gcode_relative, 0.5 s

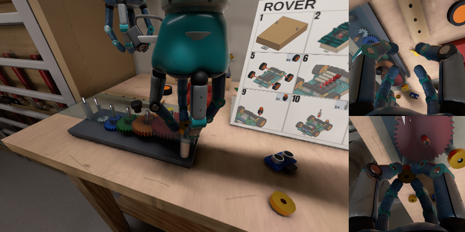R 300 89 87, -1 -1 -100, 56 -83 0, 21, tips 0 -17 123, 17 0 123, 0 17 123, -18 0 123. L 427 284 173, 0 0 -100, 86 50 0, 36, tips 0 25 123, 24 0 123, 0 -25 123, -25 0 123. Base. Head 26 33. Camera 157 39 198, 75 37 -55, 44 -90 0

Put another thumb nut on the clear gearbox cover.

T1 G91 G1 X0.0 Y0.0 Z0.0 A0.0 B0.0 C0.0 S35.3
T1 M100 (thumb) 0.0 -7.1 0.4
T1 M100 (index) 8.1 0.0 0.7
T1 M100 (middle) 0.0 7.7 0.4
T1 M100 (ring) -6.3 0.0 0.3
